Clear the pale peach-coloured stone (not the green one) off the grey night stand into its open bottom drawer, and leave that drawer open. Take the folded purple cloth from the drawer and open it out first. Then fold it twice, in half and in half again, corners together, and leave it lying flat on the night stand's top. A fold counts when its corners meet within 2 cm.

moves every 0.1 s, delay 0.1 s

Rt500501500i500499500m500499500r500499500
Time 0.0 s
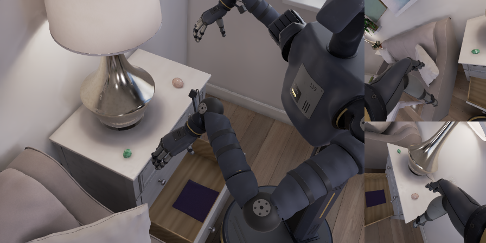C549 R533746579500600500404500472096t515488623i521606624m504606625r487607622l472604602e617735557 L496745423500600500596500528096t515512623i521394624m504394625r487393622l472396602e550710355

R496506500500497500500t500509501i500491501m500491500r500491500l500493504 L501495498502500501500
R489515500500493500500t500512501i500487501m500488500r500488500l500491505 L503488496506500502500
R481526499500489500500t500508501i500492501m500488500r500488500l501491504 L505479494511500503500
R473535499500485500500t500506500i500495500m500495500r500495500l501496502 L507472492515500504500
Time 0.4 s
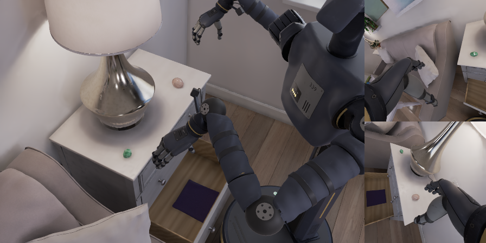C549 R530751579500600500406500465083t515498624i521594625m504596625r488596622l472597606e615735558 L497742422498600506596500528096t515512623i521394624m504394625r487393622l472396602e551710353

R470540500500483500500t500502500i500499500m500501500r500497500l500497501 L508469490516500505500
R469541500500482501500t500511501i500495500m500499500 L508468490517500505500
R468542500501482501500t500501500i500501500m500499500l500499500 L508467490518500505500e520499477
R468542500501482501500t500509500i500496500m500496500r500499500 L508467490517500505500e521499476
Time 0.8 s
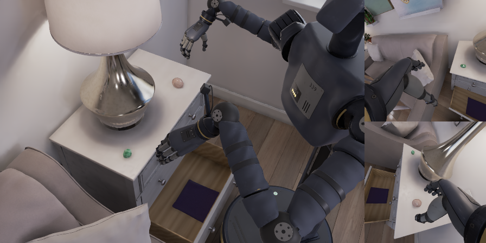C549 R516769579501600499419500442072t515505625i521590626m504593625r488592622l472593608e604736561 L500727419490595531596500528096t515512623i521394624m504394625r487393622l472396602e559710343

R470541500500482501500t500497500i500501500m500499500 L508468490517500505500e521501480
R471539499500483501500t500505500i500496500m500498500 L507468490518500505500e522502481
R476531500501487501500t500495500i500501500 L507468490518500505500
R483521500501491500500 L508468490517501505500
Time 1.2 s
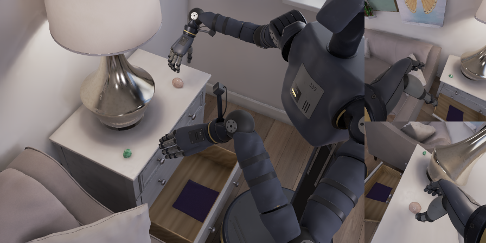C549 R503787579500600499437500422068t515507625i521589626m504591625r488591622l472593607e586735564 L503712415483582555596500529096t515512623i521394624m504394625r487393622l472396602e568710333

R491512500500494500500 L509468491517501505500
L509468491518500505500
L508468491518500505500
L508468491517500505500
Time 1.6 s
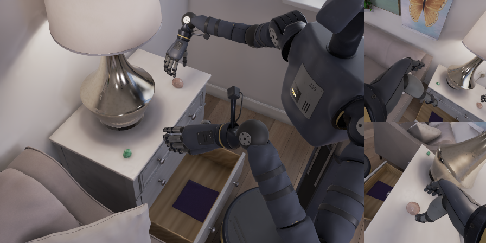C549 R499791579500600499443500418073t515503625i521590626m504590625r488591622l472593607e578735564 L506697412478563575596500528096t515512623i521394624m504394625r487393622l472396602e577712327

L507470491517500505500
L507472492516500505500
L506476494513500504500
L504483496510500503500
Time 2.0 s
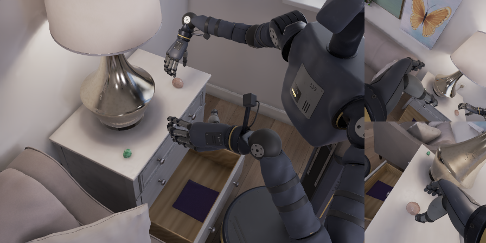C549 R500791579500600500443500418073t515503625i521590626m504590625r488591622l472593607e578735564 L509683409474541587596500528096t515512623i521394624m504394625r487393622l472396602e585714324

L502491498506500502500
hold
hold
R500502500
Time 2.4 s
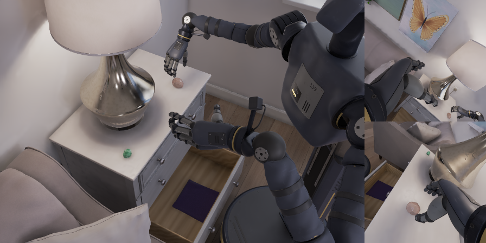C549 R500791579500600500443500418073t515503625i521590626m504590625r488591622l472593607e578735564 L510680408473534590596501528096t515512623i521394624m504394625r487393622l472396602e587715324

R500510500 L500500500
R499519500
R499525500
R499528501501500501500
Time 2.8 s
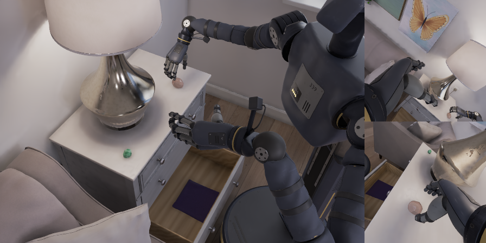C549 R499797579500600499443500418073t515503625i521590626m504590625r488591622l472593607e577736563 L510680408473534590596501528096t515512623i521394624m504394625r487393622l472396602e587715324

R499529501
R499528501
R499523501
R500518500
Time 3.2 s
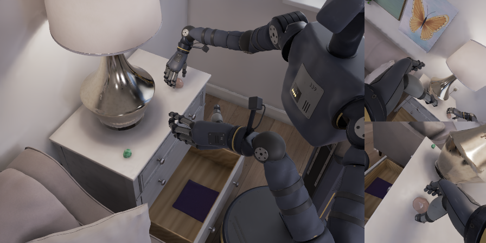C549 R499810579500600500443500418073t515503625i521590626m504590625r488591622l472593607e572738559 L510680408473534590596501528096t515512623i521394624m504394625r487393622l472396602e587715324

R500510500
hold
hold
hold
Rt500506500i500493500m500492500r500492500l500486502
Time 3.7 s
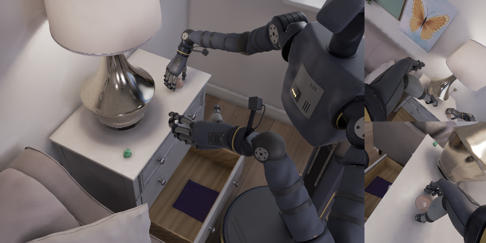C549 R499814579500600500443500418073t515503625i521590626m504590625r488591622l472593607e569739558 L510680408473534590596501528096t515512623i521394624m504394625r487393622l472396602e587715324

Rt500510500i500489500m500488500r500488500l500483502
Ri500489500m500488500r500488500l500485501
Rt500509500i500489500m500488500r500488500l500489500
Rt500509500i500488500m500488500r500488500l500491500
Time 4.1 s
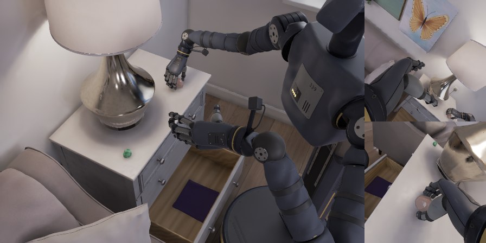C549 R499814579500600500443500418052t515512625i521579626m504578625r488579622l472575609e569739558 L510680408473534590596501528096t515512623i521394624m504394625r487393622l472396602e587715324

Rt500509500i500487500m500489500r500488500l500495500
Rt500497500i500493500m500500499r500495500l500497500
Rt500505499i500498499m500498499r500496500l500498500
Rt501515497i500496498m500497498
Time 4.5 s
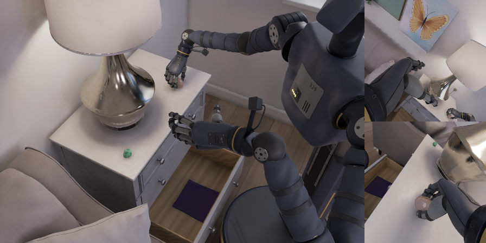C549 R499813579500600500443500418043t515513625i521569626m504572626r488567622l472568609e569739558 L510680408473534590596501528096t515512623i521394624m504394625r487393622l472396602e587715324

Rt502523496i500492498m500494499
Ri499490497m500494498r500497499
Rt500522496i499487497m500491498r500496499l500498500
hold
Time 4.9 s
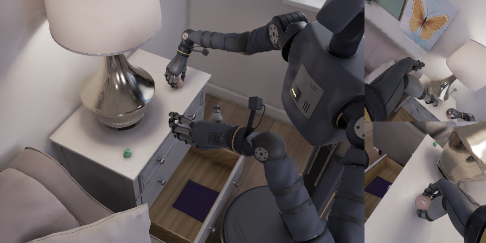C549 R499814579500600500443500418040t516516625i521570625m504572625r487566622l472567609e569739558 L510680408473534590596501528096t515512623i521394624m504394625r487393622l472396602e587715324

hold
hold
R501488499
R503476496
R507466489
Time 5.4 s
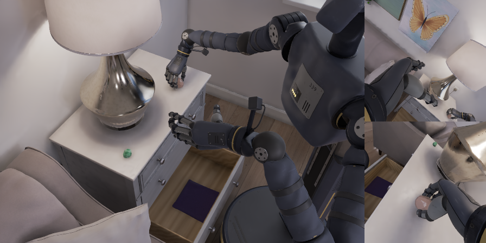C549 R499812579500600500443500418040t516516625i521570626m504571626r487565622l472565609e570739558 L510680408473534590596501528096t515512623i521394624m504394625r487393622l472396602e587715324

R512462479
R517472467
R521486459500501500500
R523495454t499522495
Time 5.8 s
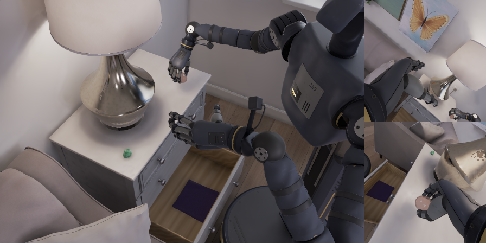C549 R504798570500600501443501418040t516516625i521570626m504571626r487564622l472565609e586740560 L510680408473534590596501528096t515512623i521394624m504394625r487393622l472396602e587715324

R523498453499501500500
R523499453
R523500453
R521502452
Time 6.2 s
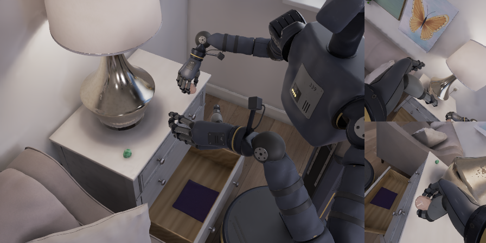C549 R514797550500600501441500419040t515516624i521570626m504571626r487565622l472565609e602744554 L510680408473534590596501528096t515512623i521394624m504394625r487393622l472396602e587715324

R517504452
R511509451
R505513451499499499500
R498517453499498499500t498522495e496515479
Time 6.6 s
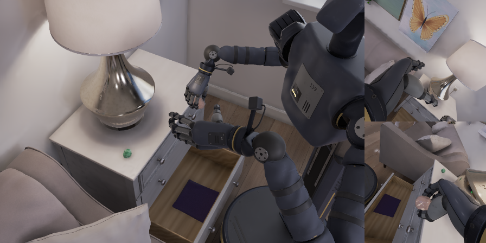C549 R522799528500600501441500419040t515516624i521570626m504571626r487565622l472565609e611747546 L510680408473534590596501528096t515512623i521394624m504394625r487393622l472396602e587715324

R492521455500497500500e489517477
R486525457500496501500e482517479
R482527460500495500500e477516480
R480527461500495500500
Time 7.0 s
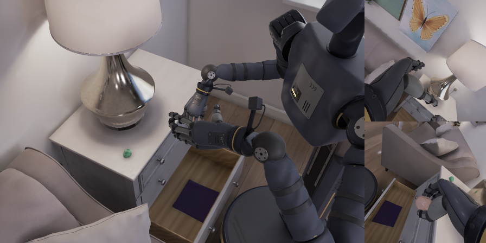C549 R518808508500600501445501417040t514516624i521569625m504571626r487565622l472565609e607754537 L510680408473534590596501528096t515512623i521394624m504394625r487393622l472396602e587715324

R480526461499496501500
R480527461499496501500
R480527462500496500500
R480527462500496500500
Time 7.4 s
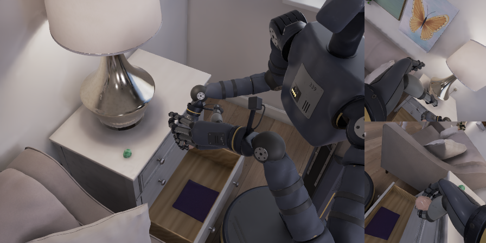C549 R509821491500600500451500413040t514516624i521569625m504571626r487565622l472565609e595760527 L510680408473534590596501528096t515512623i521394624m504394625r487393622l472396602e587715324

R480526462500496501500
R481525463500496501500e469503482
R483523466500496501500t501522496i500489497m501491497e469501485
R487517475500497500500e475499490
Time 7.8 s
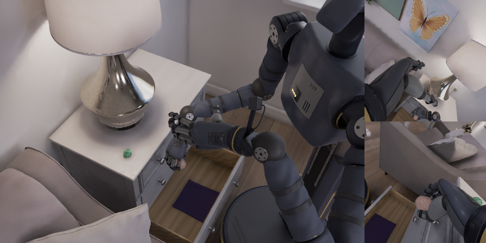C549 R500833474500600500457500410040t514516624i521569625m504571626r487565622l472565609e581763517 L510680408473534590596501528096t515512623i521394624m504394625r487393622l472396602e587715324

R492511483e481498497
R496505493
hold
hold
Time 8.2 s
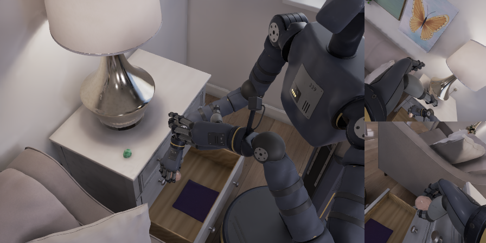C549 R496839466501600501459501409040t514515624i521569625m504571626r487565622l472565609e572763514 L510680408473534590596501528096t515512623i521394624m504394625r487393622l472396602e587715324

R500499500500499501500
hold
hold
hold
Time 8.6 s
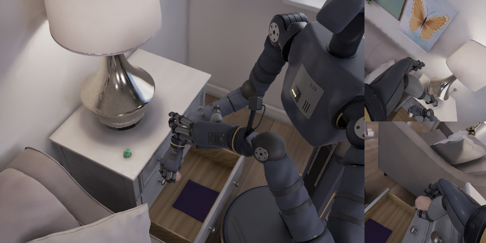C549 R496839466500600500460500408040t514515624i521569625m504571626r487565622l472565609e572763514 L510680408473534590596501528096t515512623i521394624m504394625r487393622l472396602e587715324

R501501500 L500501500
R501504500e500504501 L500504500e501503499
R500508500e500509501 L500508500e501507499
R500511500e500512500 L500511500e500511499
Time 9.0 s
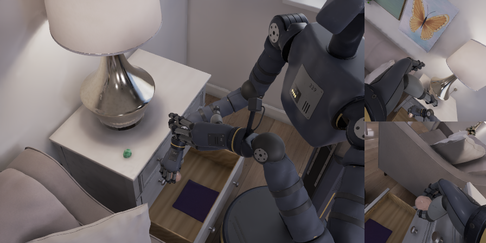C549 R496841466500600500460500408040t514515624i521569625m504571626r487565622l472565609e572763514 L510681408473534590596501528096t515512623i521394624m504394625r487393622l472396602e587716323

R500513500e501515500 L500514500e500514500
R500516500e501518500 L501517500e500517500
R500519500e500520500 L501519500e500520500
R500522500e499520500 L500522499e501521500
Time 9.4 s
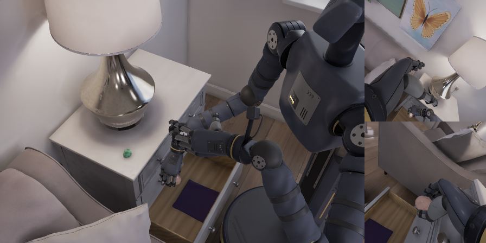C549 R496848466500600500460500408040t514515624i521569625m504571626r487565622l472565609e572770514 L510688408473534590596501528096t515512623i521394624m504394625r487393622l472396602e587722323

R500524500e499520499 L500525500e503523500
R500523500e499520499 L500524500e502522500
R500521500e500520500 L501521500e501521500
R500519500e500520500 L501519500e500520500
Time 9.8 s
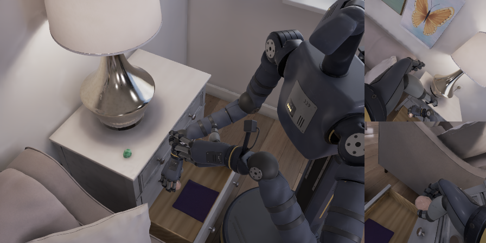C549 R496858466500600500460500408040t514515624i521569625m504571626r487565622l472565609e571779514 L510699408473534590596501528096t515512623i521394624m504394625r487393622l472396602e588732323

R500518500e500520500 L500519500e499519500
R500519500e500520500 L500520500e499520500
R500520500e500520500 L500520500e500520500
R500519500e501520500 L500519500e499519500
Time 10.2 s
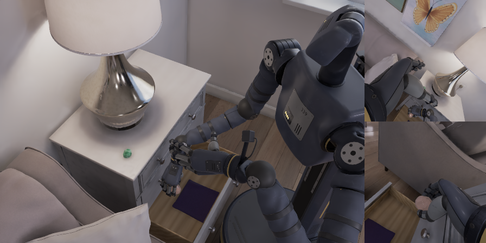C549 R496867466500600500460500408040t514515624i521569625m504571626r487565622l472565609e571788514 L510708408473534590596501528096t515512623i521394624m504394625r487393622l472396602e588741323

R500519500t502522496r501496499e500520500 L500520500e500520500
R500519500e500520501 L501519500e500520500
R500520500e500520500 L501520500e500520500
R500519500e501520500 L500520500e500520500
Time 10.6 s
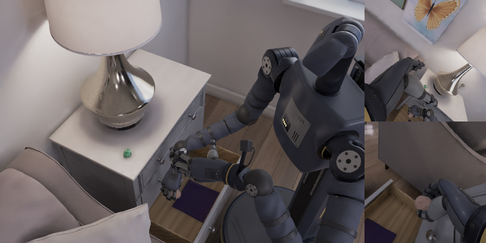C549 R496876466500600500460500408040t516515624i521569625m504570626r488564622l472565609e571797514 L510716408473534590596501528096t515512623i521394624m504394625r487393622l472396602e588750323

R500518500e501520500 L500520500e499520500
R500520500e500520500 L500520500e500520500
R501520500e500520500 L500520500e500520500
R500519500e500520500 L500520500e500520500
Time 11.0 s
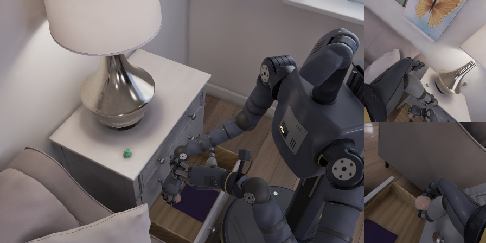C549 R496885466500600500460500408040t516515624i521569625m504570626r488564622l472565609e571806514 L510726408473534590596501528096t515512623i521394624m504394625r487393622l472396602e588759323

R500519500e500520501 L501519500e499520500
R500519500t499522496m500491497e500520501 L501519500e499520500
R500520500e500520500 L500521500e500520500
R500520500e500520500 L500521501e500520500
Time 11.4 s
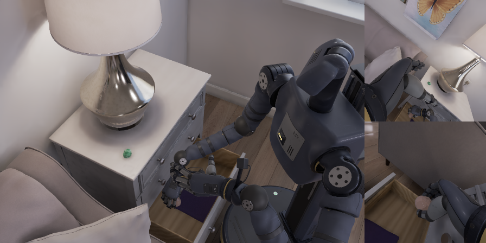C549 R496894466500600500460500408040t516515624i521569625m504570626r488564622l472565609e571815514 L510734408473534590596501528096t515512623i521394624m504394625r487393622l472396602e588768323

R500519500e501520500 L500519500e499519500
R500518500e501520500 L500518500e499519500
R500520500e500520500 L500520500e500520500
R500519500e500520500 L501520500e500520500
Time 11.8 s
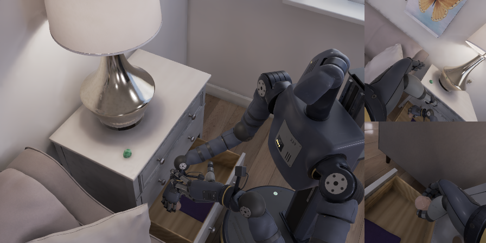C549 R496903466500600500460500408040t516515624i521569625m504570626r488564622l472565609e571823514 L510743408473534590596501528096t515512623i521394624m504394625r487393622l472396602e588777323

R500519500e500520500 L501520500e500520500
R500519500e501520501 L500519500e499520500
R500521500e500521500 L500521500e500521500
R500521500e500521500 L500521500e500521500
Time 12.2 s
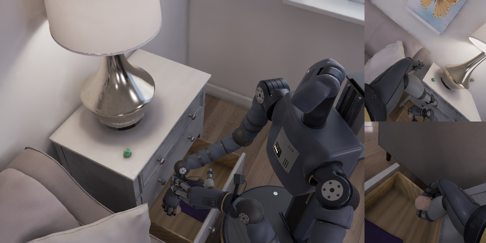C549 R496912466500600500460500408040t516515624i521569625m504570626r488564622l472565609e571832514 L510752408473534590596501528096t515512623i521394624m504394625r487393622l472396602e588786323

R500519500e501521500 L500520500e500520500
R500519500e500520500 L500520500e500520500
R500519500e500520501 L501520500e500520500
R500520500e500520501 L501520500e500520500
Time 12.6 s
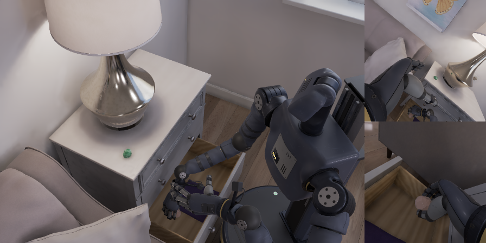C549 R496921466500600500460500408040t516515624i521569625m504570626r488564622l472565609e571842514 L510762408473534590596501528096t515512623i521394624m504394625r487393622l472396602e588795323

R500520500t498522496i500490498m500491496e500520500 L500520500e500520500
R500519500e500520500 L500520500e500520500
R500519500e501520500 L500520500e499520500
R500519500e501520500 L500519500e499520500
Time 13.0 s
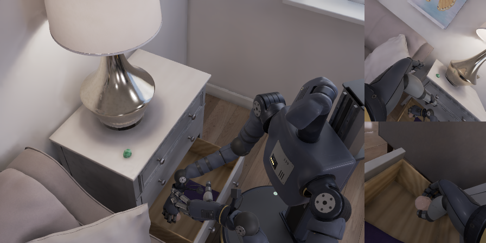C549 R496930466500600500460500408040t515515624i521569626m504570625r488564622l472565609e571851514 L510771408473534590596501528096t515512623i521394624m504394625r487393622l472396602e588804323

R500517500e501520501 L500517500e498519500
R500514500e502520502 L500515500e497517500
R501511500e502516502 L500512500e497513500
R500508500e501510501 L501508500e499509500
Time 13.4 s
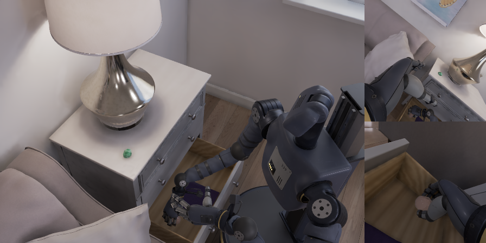C549 R496937466500600500460500408040t515515624i521569626m504570625r488564622l472565609e572860514 L510778408473534590596501528096t515512623i521394624m504394625r487393622l472396602e587812323

R500505500e500505500 L501505500
hold
hold
R500501500
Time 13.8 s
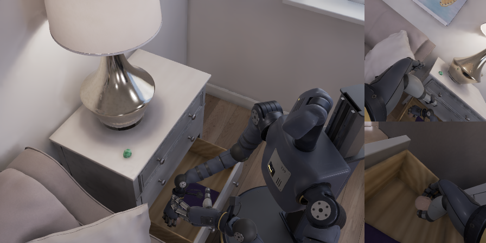C549 R496939466500600500460500408040t515515624i521569626m504570625r488564622l472565609e572863515 L510779408473534590596501528096t515512623i521394624m504394625r487393622l472396602e587815323

R500509501
R499518501500501500500
R499526500
R499529500e482497494
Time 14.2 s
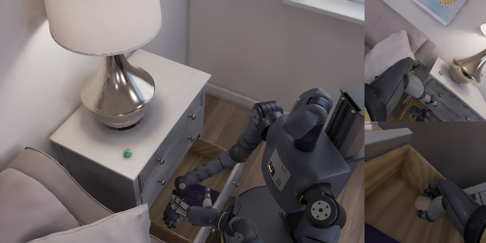C549 R496945466500600500459500409040t515515624i521569626m504570625r488564622l472565609e571863513 L510780408473534590596501528096t515512623i521394624m504394625r487393622l472396602e587815323

R499530501500500500500e480496493
R498527502
R499521500
R499515501
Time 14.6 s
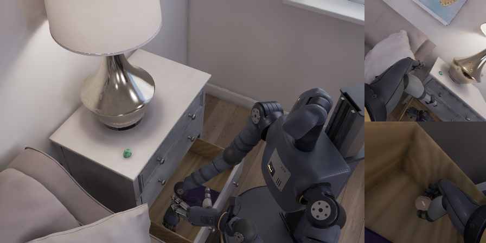C549 R495957466500600500459500409040t515515624i521569626m504570625r488564622l472565609e563861509 L510780408473534590596501528096t515512623i521394624m504394625r487393622l472396602e587815323

R500510500
R500507500
R500504500
R500501499
